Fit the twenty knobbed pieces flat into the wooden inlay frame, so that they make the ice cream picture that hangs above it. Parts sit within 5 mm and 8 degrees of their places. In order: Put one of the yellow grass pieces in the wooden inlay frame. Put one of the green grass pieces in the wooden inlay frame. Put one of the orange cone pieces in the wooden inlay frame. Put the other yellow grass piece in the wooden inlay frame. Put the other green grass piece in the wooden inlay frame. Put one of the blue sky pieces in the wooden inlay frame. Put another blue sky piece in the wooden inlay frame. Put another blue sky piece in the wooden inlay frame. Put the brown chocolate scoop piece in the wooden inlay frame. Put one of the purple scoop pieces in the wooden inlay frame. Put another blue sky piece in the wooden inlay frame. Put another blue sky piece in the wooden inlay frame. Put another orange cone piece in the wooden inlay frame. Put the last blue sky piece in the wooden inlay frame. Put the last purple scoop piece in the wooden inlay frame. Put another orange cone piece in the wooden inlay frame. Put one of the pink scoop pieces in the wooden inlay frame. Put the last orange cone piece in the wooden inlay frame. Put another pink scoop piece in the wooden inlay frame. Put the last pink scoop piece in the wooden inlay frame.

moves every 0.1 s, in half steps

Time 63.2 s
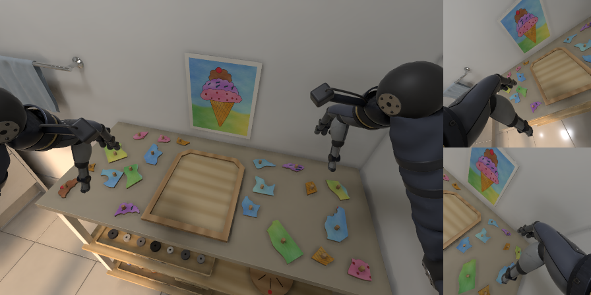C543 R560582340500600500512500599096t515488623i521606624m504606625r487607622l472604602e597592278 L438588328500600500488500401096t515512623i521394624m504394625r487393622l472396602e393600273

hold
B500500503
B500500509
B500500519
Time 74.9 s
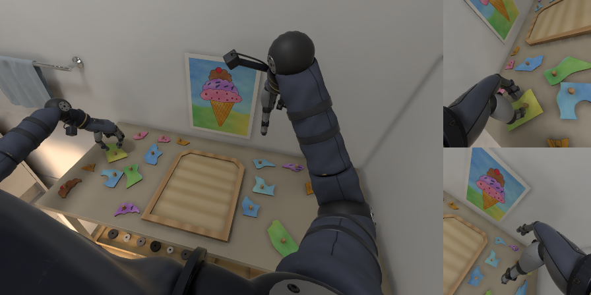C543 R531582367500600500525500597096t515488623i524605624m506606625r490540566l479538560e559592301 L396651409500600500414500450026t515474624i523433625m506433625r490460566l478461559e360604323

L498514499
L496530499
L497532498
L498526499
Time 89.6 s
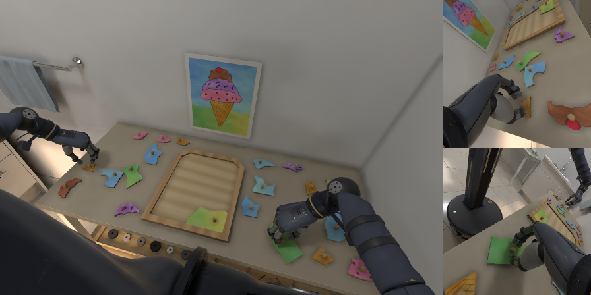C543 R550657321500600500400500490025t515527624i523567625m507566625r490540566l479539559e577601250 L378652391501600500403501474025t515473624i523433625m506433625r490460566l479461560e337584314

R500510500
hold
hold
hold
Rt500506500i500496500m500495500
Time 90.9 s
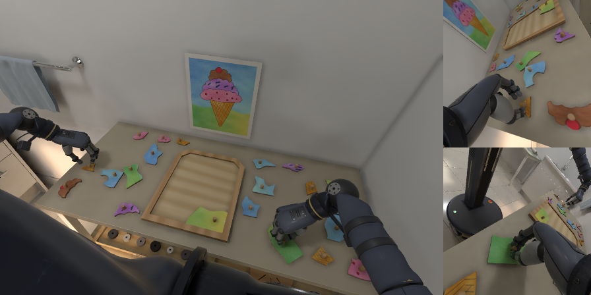C543 R550658321500600500400500490005t515537625i524558626m507555626r490540566l479539559e576601251 L378652391501600500403501474025t515473624i523433625m506433625r490460566l479461560e337584314

Rt500507497i499495498m499496498r500500499
Rt501514494i499493497m499493496r500500497l500500497
Rt501514495i499494498m499494497l501500497
Rm500497498r500500497
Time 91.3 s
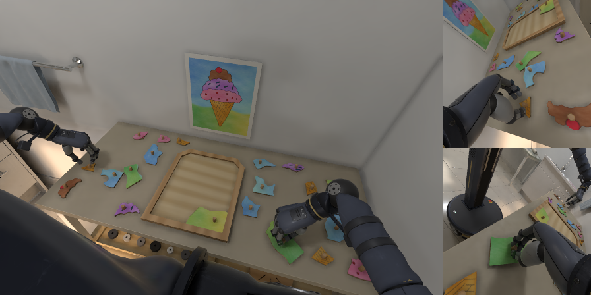C543 R550658321500600500400500490000t514539623i524558626m506550623r490540563l479539557e576601251 L378652391501600500403501474025t515473624i523433625m506433625r490460566l479461560e337584314

Rt502511497i498491497m500500501r500500497l501501498
Rl500500498
Rr500500497l500500498e506494499
Rm500500499r500501497l500500498e518478502
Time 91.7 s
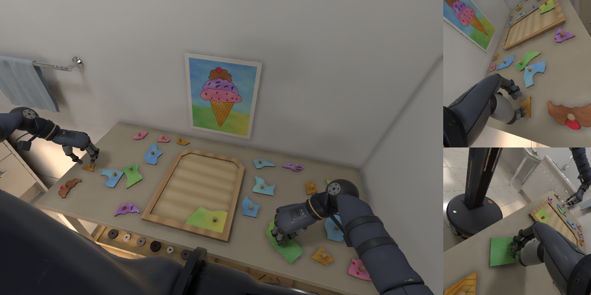C543 R550659321500600500400500490000t514540624i525559626m506550625r490540560l479540555e577601251 L378652391501600500403501474025t515473624i523433625m506433625r490460566l479461560e337584314

Re527464506
Rt503510496r500501497l500501498e527460506
Re523460508
Re522462510
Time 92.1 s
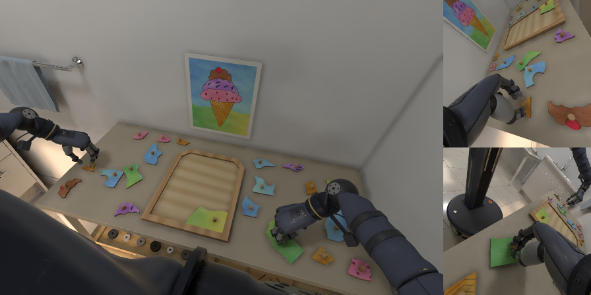C543 R550658321500600500401500490000t515540624i525559626m506551624r490541557l478541552e582593252 L378652391501600500403501474025t515473624i523433625m506433625r490460566l479461560e337584314

Ri497490496r500501499l500501498e521464509
Re518466509
R500492500e514470507
R500480500m500500501r500501499
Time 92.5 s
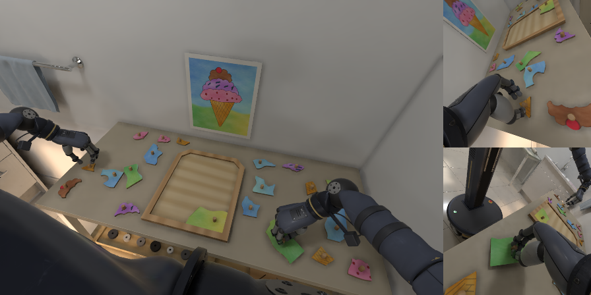C543 R550657321500600500400500490000t515540623i524559626m506550623r490542556l478542551e586585255 L378652391501600500403501474025t515473624i523433625m506433625r490460566l479461560e337584314

R500462500
R500444500
R489444502500510500500
R469462506499524502500
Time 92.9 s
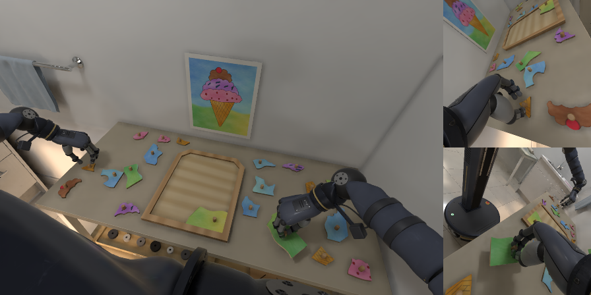C543 R549648322501600500400501493000t515540624i524559626m506550624r490543556l478542550e588581253 L378652391501600500403501474025t515473624i523433625m506433625r490460566l479461560e337584314

R457480510499532502500
R456492512500534500500
R456498512501534498500
R456498512500534500500
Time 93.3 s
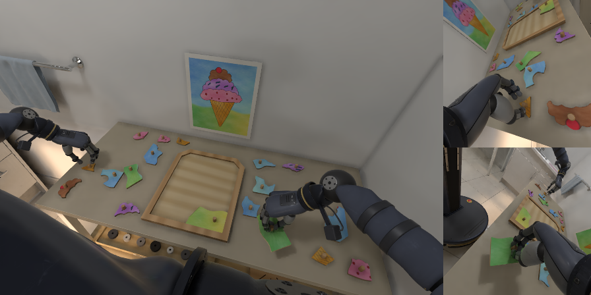C543 R539645324501600500402501521000t515540624i524559626m506550624r490543556l478542550e589580251 L378652391501600500403501474025t515473624i523433625m506433625r490460566l479461560e337584314

R455500510502534501500
R455500513502536501500i498489496m500502501
R456498512500536500500t503511497i498488496m500501501
R455498510500534500500t503510497
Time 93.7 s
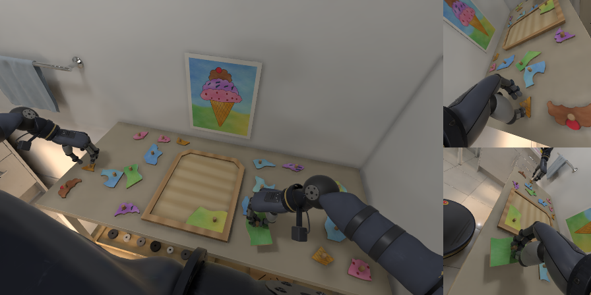C543 R529645327501600499412501547000t515540624i524559626m506551625r490543556l478542550e588582250 L378652391501600500403501474025t515473624i523433625m506433625r490460566l479461560e337584314

R455500510500534500500
R456500512500534500500
R456500512502534501500
R453500512502536501500
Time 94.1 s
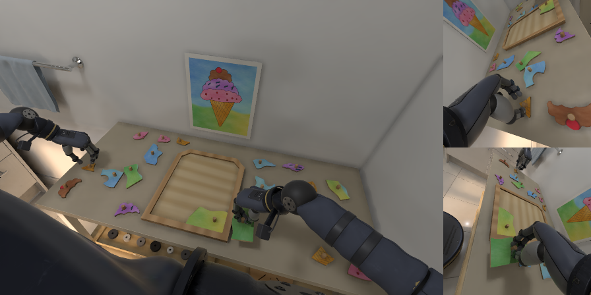C543 R519645330500600500427500568000t515540624i524558626m506551625r490543556l478542550e586587252 L378652391501600500403501474025t515473624i523433625m506433625r490460566l479461560e337584314

R453500512500536500500
R456498512500534500500e474540517
R457498510500534500500
R456500512500536500500
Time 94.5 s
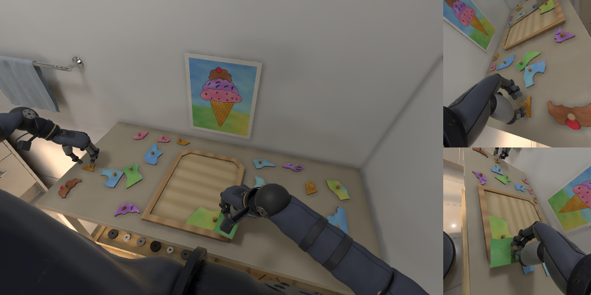C543 R509645332500600500447500585000t515540624i524558626m506551625r490543556l478542550e580596255 L378652391501600500403501474025t515473624i523433625m506433625r490460566l479461560e337584314

R455500510500536500500t504511496
R455500510501534498500t504513495i497487495m500500499
R455500510501534498500t504511496i497488495m500501500
R453500512500534500500t504512496i497487495m501500500
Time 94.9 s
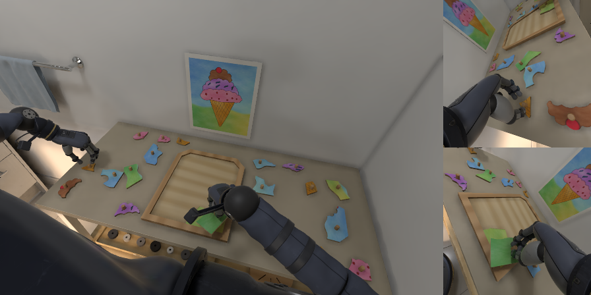C543 R499645335500600500472500596000t515540624i524559626m506551624r490543556l478542550e568609259 L378652391501600500403501474025t515473624i523433625m506433625r490460566l479461560e337584314

R455500513500534500500t504510497i498488496m501501501
R456500512501536498500i498489496
R456500512501536498500t504511496i497488495
R455500510500534500500t504512495i497487495
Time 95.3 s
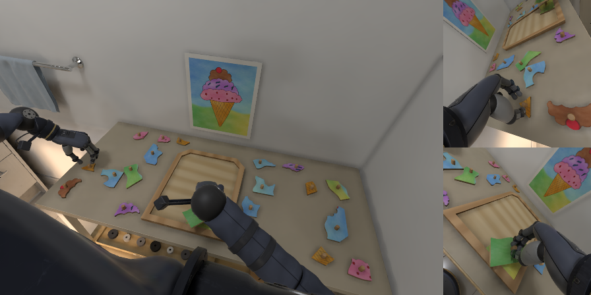C543 R489645338500600500499500600000t515540624i524559626m506551625r490543556l478542550e553620265 L378652391501600500403501474025t515473624i523433625m506433625r490460566l479461560e337584314

R456500512500534500500t503511496i497488495e427530530
R455500513498534499500t503512496i497487495e426524532
R455500513498534499500t503510496i497488495
R453500512500534500500t503510497i498488496e427514530
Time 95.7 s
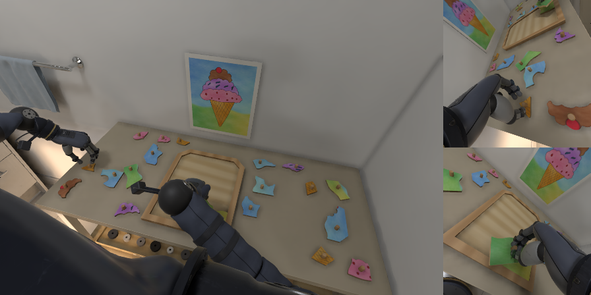C543 R479645341500600499525501597000t515540624i523559626m506551625r490543556l478542550e536626271 L378652391501600500403501474025t515473624i523433625m506433625r490460566l479461560e337584314

R455500510501534498500e433508532
R456500512501534498500e430504530
R455500513500534500500
R455504513500534500500
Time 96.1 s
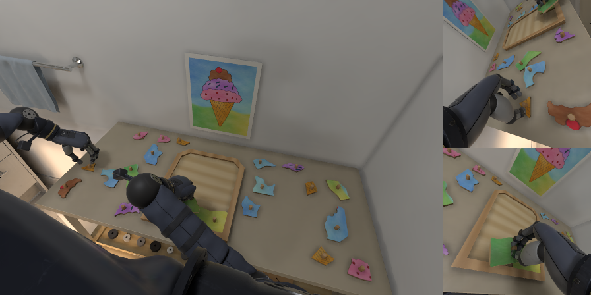C543 R469645344500600500550500587000t515540624i524559626m506551625r490543556l478542550e520627277 L378652391501600500403501474025t515473624i523433625m506433625r490460566l479461560e337584314

R460512509500530500500e440496518
R469526506500524500500e466492518
R482532505500516500500m500501500e489492519
R493532503t504512495i497487495m499500500e509494518
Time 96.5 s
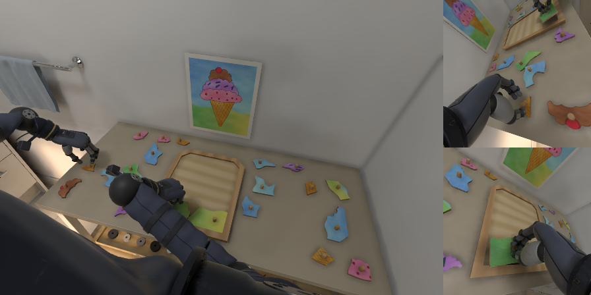C543 R463651345500600500563500578000t515540624i524559626m506551625r490543556l478542550e511626281 L378652391501600500403501474025t515473624i523433625m506433625r490460566l479461560e337584314

R499524502t504511496i497488495m500501500e516496513
R501512498t504510497i497489496e509498504
hold
hold
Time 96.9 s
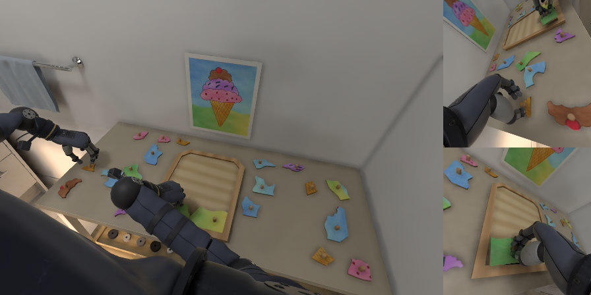C543 R463653345500600500563500578000t516540624i524559626m506551624r490543556l478542550e513625283 L378652391501600500403501474025t515473624i523433625m506433625r490460566l479461560e337584314

hold
hold
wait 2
R497500498507506500500e504498505
R495502497514510500500e502498501
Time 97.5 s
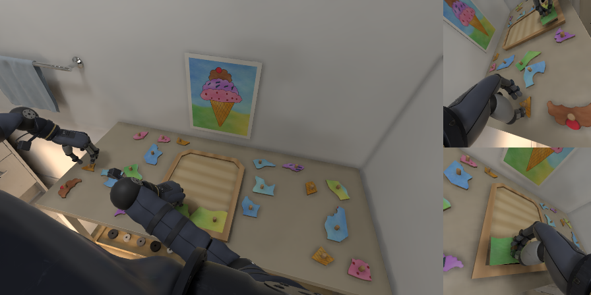C543 R463653345500600502564499577000t516540624i524559626m506551624r490543556l478542550e514625283 L378652391501600500403501474025t515473624i523433625m506433625r490460566l479461560e337584314

R497506498513510499500
R498508496
R498504499503502499500
hold
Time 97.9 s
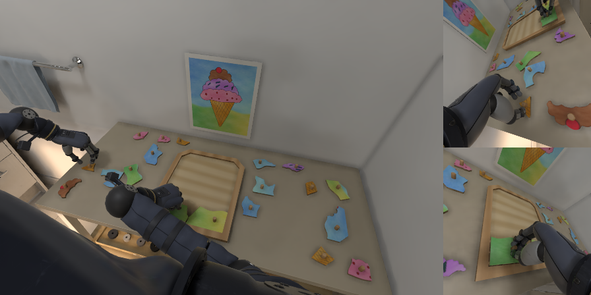C543 R462655345501600508568494573000t516540624i524559626m506551624r490543556l478542550e513625282 L378652391501600500403501474025t515473624i523433625m506433625r490460566l479461560e337584314

Rt503509497
hold
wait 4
R501504498
R501508498
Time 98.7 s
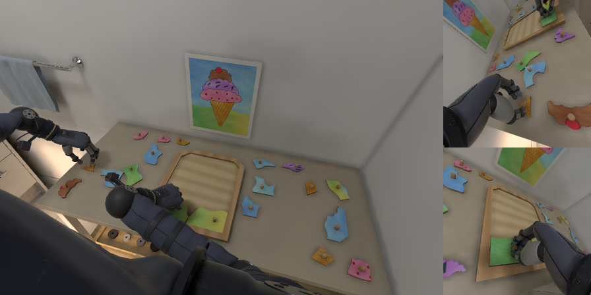C543 R462655345501600508568493573000t516540624i524559626m506551624r490543556l478542550e513625282 L378652391501600500403501474025t515473624i523433625m506433625r490460566l479461560e337584314

R501510498
hold
R500502500
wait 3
Rt502509497
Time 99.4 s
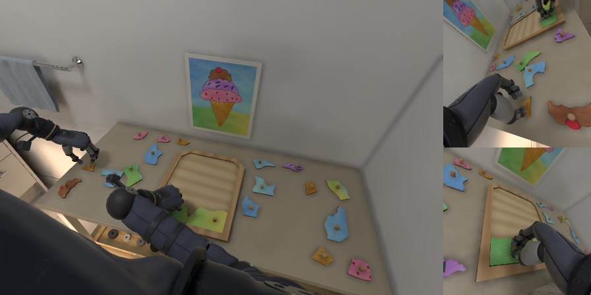C543 R462656345501600508568493573000t516540624i524559626m506551624r490543556l478542550e513625281 L378652391501600500403501474025t515473624i523433625m506433625r490460566l479461560e337584314

hold
hold
hold
R499500497
hold
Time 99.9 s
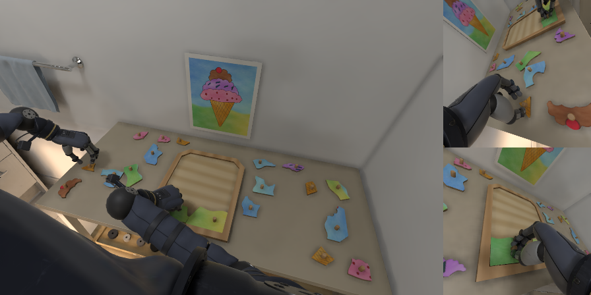C543 R462656344501600508568493573000t515540624i524559626m506551624r490543556l478542550e513625281 L378652391501600500403501474025t515473624i523433625m506433625r490460566l479461560e337584314

R498500499
hold
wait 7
R501502498
hold
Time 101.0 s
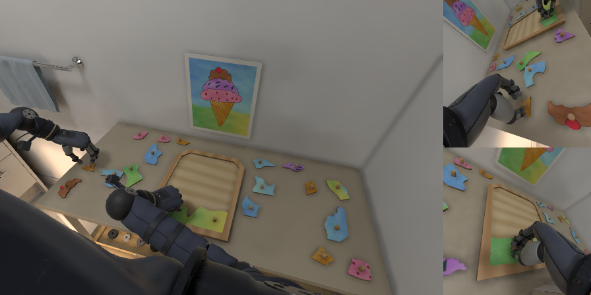C543 R462657344501600508568493573000t515540624i524559626m506551624r490543556l478542550e513626281 L378652391501600500403501474025t515473624i523433625m506433625r490460566l479461560e337584314

hold
R498500499
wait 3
Rt501505498i499494498
Rt500499500i500499500m500499500
Rt500498500i500501500m500502500
Rt500497500i500503500m500503500
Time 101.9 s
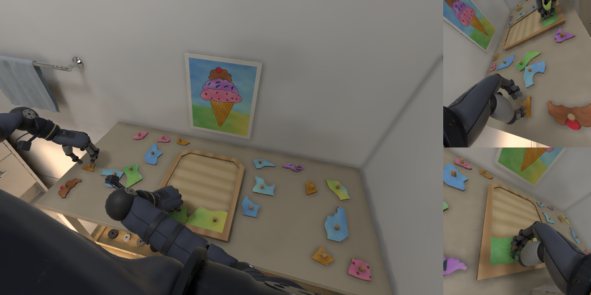C543 R462657344501600508568493573003t515538624i524561626m506552624r490543556l478542550e513626281 L378652391501600500403501474025t515473624i523433625m506433625r490460566l479461560e337584314

Rt500496500i499504499m500505500
Rt500492500i500507499m500512500r500499502l500499501
Rt500492500i499506499m500514501r500497503l501498505
Rt500492500m500514501r500498506l501499504
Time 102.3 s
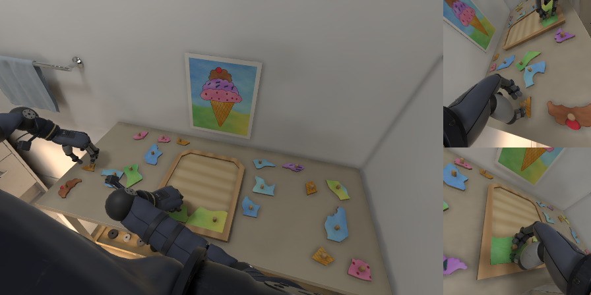C543 R462657344501600508568493573020t515531624i523568625m506564625r490540558l478540553e513626281 L378652391501600500403501474025t515473624i523433625m506433625r490460566l479461560e337584314

Rt500494501i500498500m500505501r500499504l501498504
Rt500495500m500499500r500500503l500499504
Rt500496501m500497500r500500502l500499504
Rr500500502l500501503
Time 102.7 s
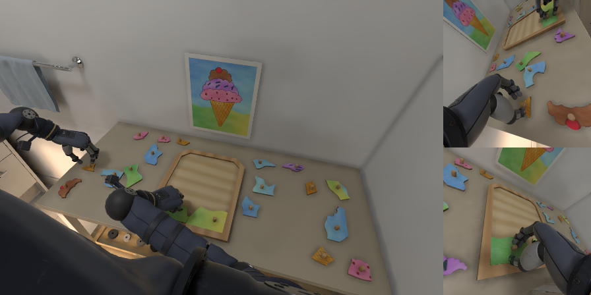C543 R462656344501600508568493573024t515527624i524565625m506566625r490540563l478539558e513626281 L378652391501600500403501474025t515473624i523433625m506433625r490460566l479461560e337584314

Rt500499501r500500502l501500502
Rr500500502
Rr500500502
R500494500t500499500r500500502e503496509
R500482500e507492519
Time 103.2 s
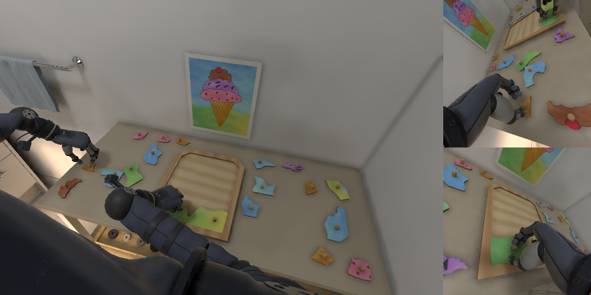C543 R462655344501600508568494573024t515526625i524565625m506565625r490540566l479539560e513625282 L378652391501600500403501474025t515473624i523433625m506433625r490460566l479461560e337584314

R506464502t500501500e507492519
R515450503t500502500e508492517
R537454506e524492511
R567472511498500499500e551494503
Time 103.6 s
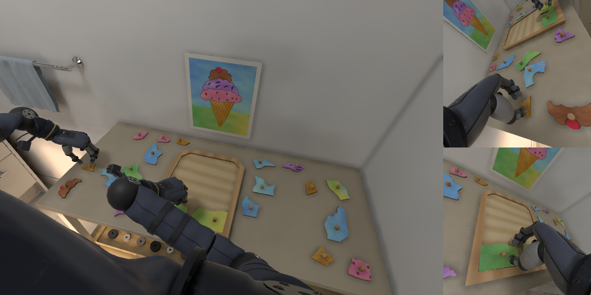C543 R467646345501600508568493573023t515528625i524565625m506565625r490540566l479539560e516624285 L378652391501600500403501474025t515473624i523433625m506433625r490460566l479461560e337584314

R588490516e569496493
R594498517497500501500e574494487
R592500518e573490484
R590500517498498499500
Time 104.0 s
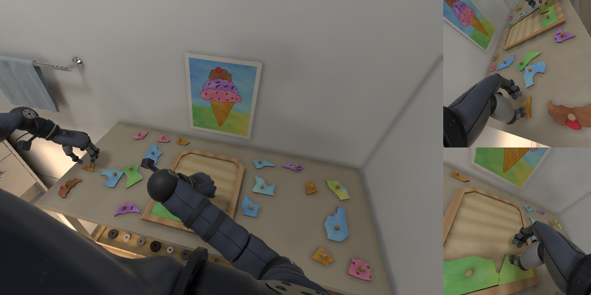C543 R488646349501600506567495574022t515528625i524565625m506565625r490540566l479539560e532622283 L378652391501600500403501474025t515473624i523433625m506433625r490460566l479461560e337584314

R588500516
R587498517
R590500517499500502500
R590502517e565476478
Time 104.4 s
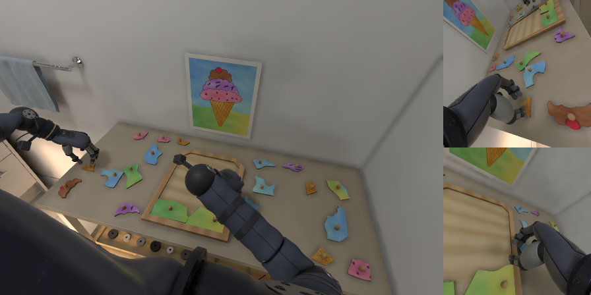C543 R508646352500600505567496574022t515528625i524565625m506565625r490540566l479539560e546619278 L378652391501600500403501474025t515473624i523433625m506433625r490460566l479461560e337584314

R590502517498498499500
R592500518
R590500517
R590500517497500501500
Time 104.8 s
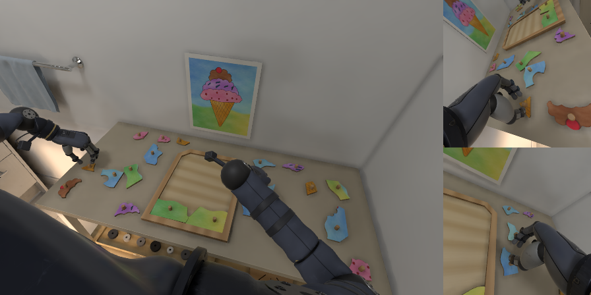C543 R528646356501600504566496575022t515528625i524565625m506565625r490540566l479539560e559613273 L378652391501600500403501474025t515473624i523433625m506433625r490460566l479461560e337584314

R590500517
R591500515500498500500e548466479
R591500515
R590498517500500500500
